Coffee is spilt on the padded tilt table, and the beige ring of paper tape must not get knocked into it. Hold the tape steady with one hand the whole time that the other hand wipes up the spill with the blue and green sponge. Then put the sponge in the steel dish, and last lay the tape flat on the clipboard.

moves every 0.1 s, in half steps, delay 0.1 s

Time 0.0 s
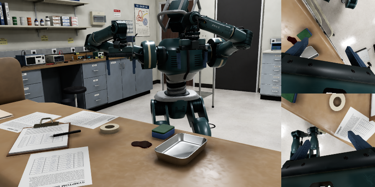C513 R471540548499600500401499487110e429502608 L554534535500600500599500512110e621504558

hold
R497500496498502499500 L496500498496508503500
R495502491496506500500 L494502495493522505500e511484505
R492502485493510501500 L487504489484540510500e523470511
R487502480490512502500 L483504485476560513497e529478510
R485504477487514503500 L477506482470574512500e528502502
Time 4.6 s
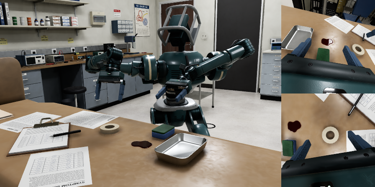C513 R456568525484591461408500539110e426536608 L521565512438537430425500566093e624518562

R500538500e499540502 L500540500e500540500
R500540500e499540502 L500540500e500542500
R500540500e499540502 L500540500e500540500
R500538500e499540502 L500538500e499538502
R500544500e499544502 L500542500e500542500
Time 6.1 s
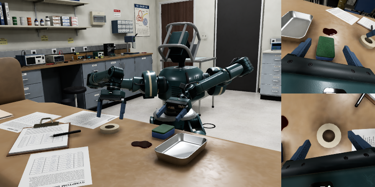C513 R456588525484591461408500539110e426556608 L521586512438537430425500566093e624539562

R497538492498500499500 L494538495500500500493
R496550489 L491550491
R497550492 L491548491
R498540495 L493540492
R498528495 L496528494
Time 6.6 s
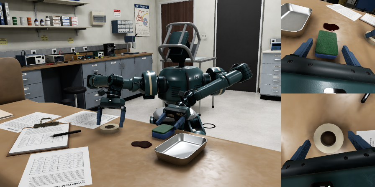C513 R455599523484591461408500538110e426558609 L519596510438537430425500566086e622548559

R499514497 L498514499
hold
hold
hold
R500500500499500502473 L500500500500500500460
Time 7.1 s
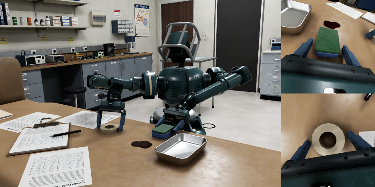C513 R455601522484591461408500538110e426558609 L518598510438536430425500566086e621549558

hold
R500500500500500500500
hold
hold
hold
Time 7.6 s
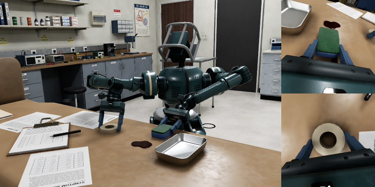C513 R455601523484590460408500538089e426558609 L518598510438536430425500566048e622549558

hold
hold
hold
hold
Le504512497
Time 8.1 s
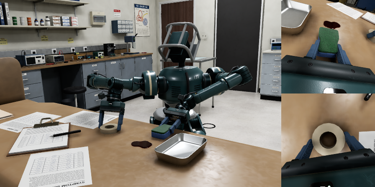C513 R455601522484590460408500538089e426558609 L518598510438536430425500566048e622549558

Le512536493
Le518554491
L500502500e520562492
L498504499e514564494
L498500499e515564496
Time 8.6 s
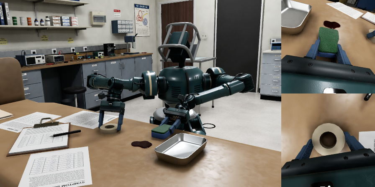C513 R455601522484590460408500538089e426558609 L518598509438536430425500566048e626562557

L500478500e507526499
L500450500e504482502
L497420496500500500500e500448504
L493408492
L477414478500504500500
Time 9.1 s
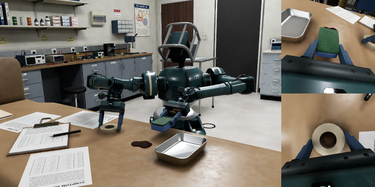C513 R455601522484590460408500538089e426558609 L518583509439537430425500566060e626557557

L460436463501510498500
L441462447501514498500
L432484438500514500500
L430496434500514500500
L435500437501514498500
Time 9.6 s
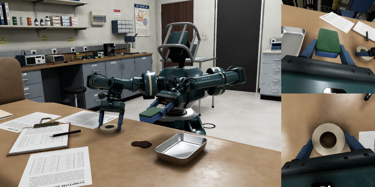C513 R455601522484590460408500538089e426558609 L503574495432538438433500574065e610550558

L449498450500512500500
L466498465499508502500
L485502481
L494502495
L498502499
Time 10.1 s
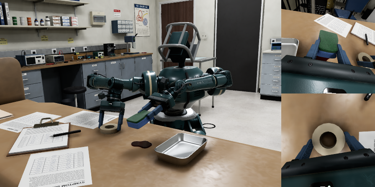C513 R455601522484590460408500538089e426558609 L495574487428538442437500578048e598553559

hold
hold
L498546499
L496590498
L496614498501502498500
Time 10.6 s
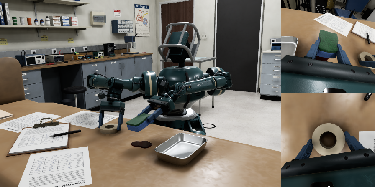C513 R455601522484590460408500538089e426558609 L494583487428538442437500578048e598558558

L499604497
L507572486500496500500
L511532481500494500500
L493510505500502500500
L468506538501512498500
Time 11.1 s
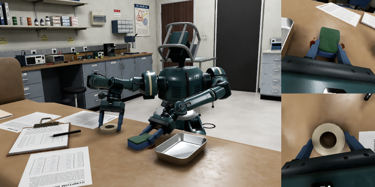C513 R455601523484590460408500538089e426558609 L495598485428538442437500578048e597567558

L452504557501518498500
L452502561501518498500
L463502549500514500500
L473502532e489492504
L490502488501498498500e477498506
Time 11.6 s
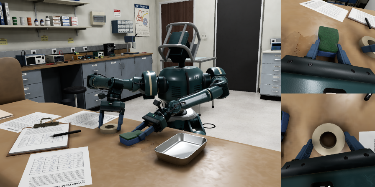C513 R455601522484590460408500538089e426558609 L485598497422538451447500585048e594566559

L502498450501490498500e470526507
L525502430500484500500e483540507
Re500500500 L545504431500480500500e497528501
L559504435501474498500e506504496
Re501506498 L561504448501468498500e518494495
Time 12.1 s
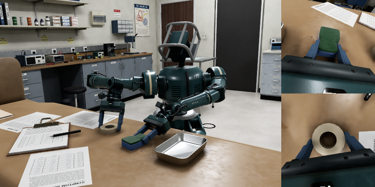C513 R455601523484590460408500538089e426558609 L492599482430538440435500576048e591571560

L567502486e561484481
L560502532500498500500
L526502562500516500500
L480502573501526498500
L451502576501528498500
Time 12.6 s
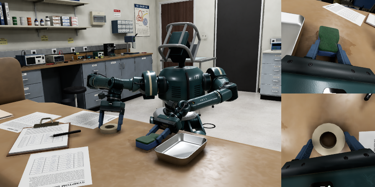C513 R455601523484590460408500538089e426558609 L501598489429538440435500576048e606568556

L446502574501526498500
L443502566502522501500
L443502552502518501500
L442502523501512498500
L446502491
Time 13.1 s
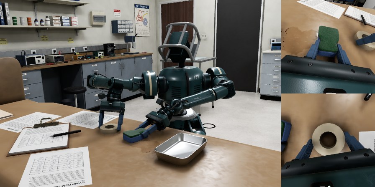C513 R455601523484590460408500538089e426558609 L487599502420538453450500586048e599564558

L480500463500496500500
L521498443500486500500
L550500435500482500500
L552498443500482500500
L537474465500488500500
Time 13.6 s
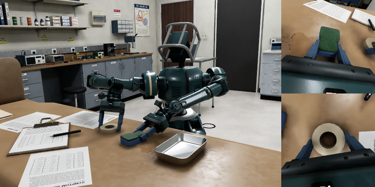C513 R455601523484590460408500538089e426558609 L491598490425538446441500581048e595563559

L515444487
L504414502
L505402503500498500500
L521410494500496500500
L539432484497494501500
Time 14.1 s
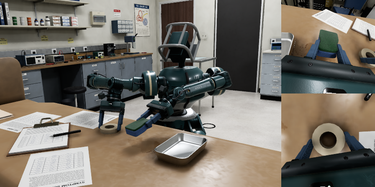C513 R455601522484590460408500538089e426558609 L494578488427539443438500579048e598552559

L566462465496490503500
L586486455498488504500e560480496
L599496448498486504500
L602498447496484505500
L596502449496484505500
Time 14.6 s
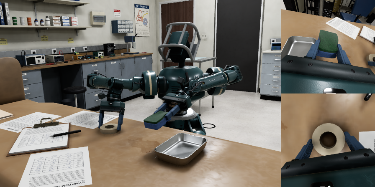C513 R455601522484590460408500538089e426557609 L519573475434534433428500570048e613548558

L590500453496486503500
L569500465499490502500
L547500476499494502500
L524500487
L510500494498498499500
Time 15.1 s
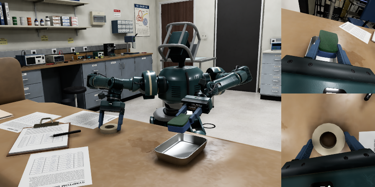C513 R455601522484590460408500538089e426557609 L533573468438532428424500565048e622549558

hold
hold
L473504509502494501500
L446508516503488499500
L417512524504484497500
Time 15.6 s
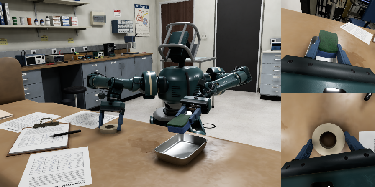C513 R455601522484590460408500538089e426557609 L528574470442533426421500562048e618550558

L407514526505482498500
L401516529505480498500
L409518527504480497500
L430536521504486497500
L456558512503490499500
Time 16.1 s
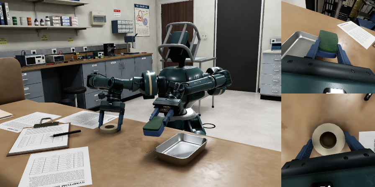C513 R455601523484590460408500538089e426557609 L505580476455538419412500548048e594554560

L481574502
L495580497e491558496
L502566496e503556495
L501548498e505544498
L508526506
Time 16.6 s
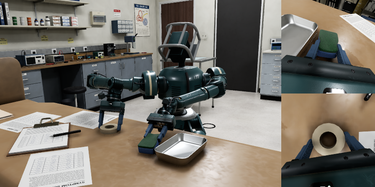C513 R455601523484590460408500538089e426557609 L502597476457538418411499546048e590567560

L516516517
L525508530
L527504540501502498500
L507502541501506498500
L481498535503510499500
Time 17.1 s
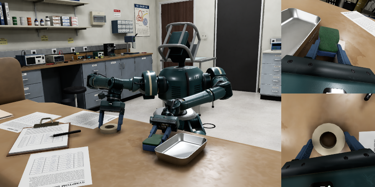C513 R455601522484590460408500538089e426558609 L507598484456537419412500548048e600567557

L477474524503508499500
L490444511
L503418499500502500500
L511410492
L530428479497506501500
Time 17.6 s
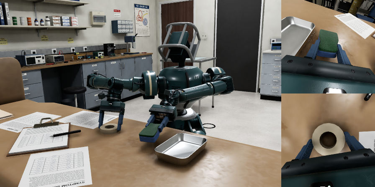C513 R455601522484590460408500538089e426558609 L505583486452538421414499551048e601557558

L553456464496510503500
L575480452496512505500
L585492446496514505500
L586500447496514503500
L581500448496512503500
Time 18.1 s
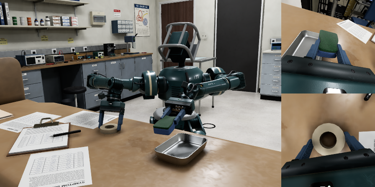C513 R455601522484590460408500538089e426558609 L524577474443534425420499560048e618556557

L561498463496510503500
L541498476496506503500
L520498487
hold
hold
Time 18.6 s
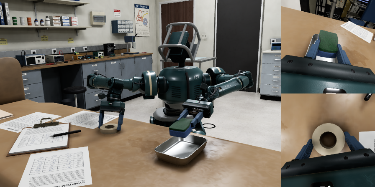C513 R455601522484590460408500538089e426558609 L533577468439531427423499564048e624555557

hold
hold
hold
hold
L497502501
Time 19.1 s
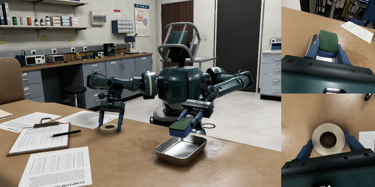C513 R455601522484590460408500538089e426558609 L533577468439531427423499564048e624555557

hold
hold
hold
L502520501502502496500
L502540501504502495500
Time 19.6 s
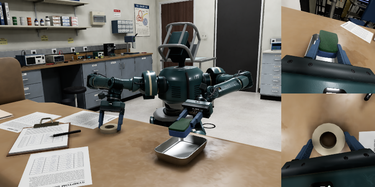C513 R455601523484590460408500538089e426558609 L533578468439532428424500565048e624555557

L503554499505500494500
R500496500 L503560499505500494500
R501476498 L502560501507500495500
R499452497 L502556501507500495500
R487438498500502500500e501520485 L503542499505500494500
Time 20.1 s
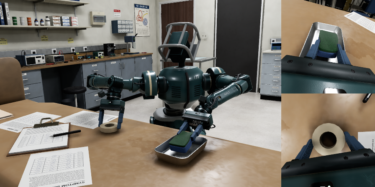C513 R455594522484590460408500538089e426560607 L533595468441540430424500565048e622560556

R470436498500506500500e503482499 L502530501504500497528
R439452497500512500500e504456520 L500514500501500498500
R411474496499518502500e503458530
R393492496499520502500
R386496496500522500500
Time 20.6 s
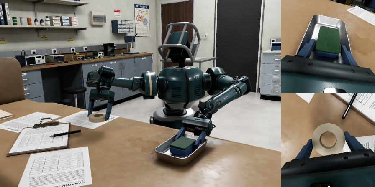C513 R437586522479590463413500549089e427554612 L533597468441541431424500565076e621562556

R385498495500522500500
R386500496499522502500 L502496501
R386500496499522502500 L505480507
R387498494499522502500 L511458514
R392498494499520502500 L520440523
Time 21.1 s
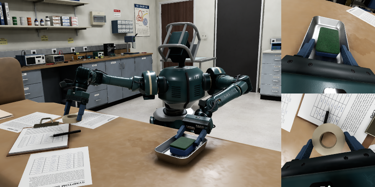C513 R407586521473591468424501565089e427554611 L534593470441541431424501565076e624559557

R398500495499520502500 L529430532
R400500495501520503500e510474467 L536430544
R398500495502520501500 L542436554502500501500
R413504491499516502500 L545444553
R430522493497512501500 L542452547
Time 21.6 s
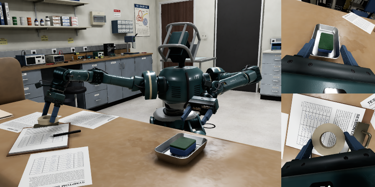C513 R381586520468591474436500577089e429548602 L544576481441541430424500565076e639547562

R455540496499508502500 L531466537e539466526
R479550497 L520476528e526476519
R496548498 L511486514
R501538498 L504494506
R501520498
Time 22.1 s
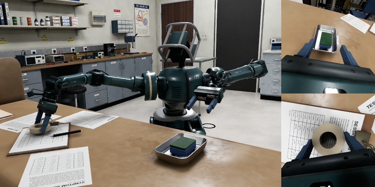C513 R375597519466591474439500579089e429552600 L549570488441542431424500565076e645542567

hold
hold
hold
hold
hold
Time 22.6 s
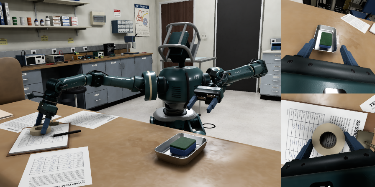C513 R375598519466591474439500579089e429552600 L549570488441542431424500565076e645542567

L501500498
hold
hold
hold
R500502500
